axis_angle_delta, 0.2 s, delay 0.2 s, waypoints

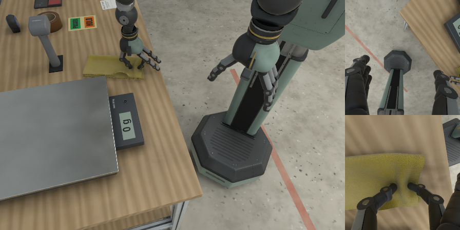R 330 -515 902, -1 2 -100, -45 89 2, 20, tips 0 -20 145, 23 103 129, 0 18 146, -23 103 129. L 482 -61 1167, 0 0 -100, 0 -100 0, 126, tips 0 76 145, 23 -74 147, 0 -74 147, -23 -74 147. Camera 895 -34 1566, -52 -26 -81, -49 87 4

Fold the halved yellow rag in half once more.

right position: -0.1 0.1 -0.3; rotation: 0.77 0.64 0.06 0.3; gripper: 0.0; thumb: 0.0 0.7 0.0; index: 0.0 0.0 0.0; middle: 0.0 -0.5 0.0; ring: 0.0 0.0 0.0
left position: 0.0 0.0 0.0
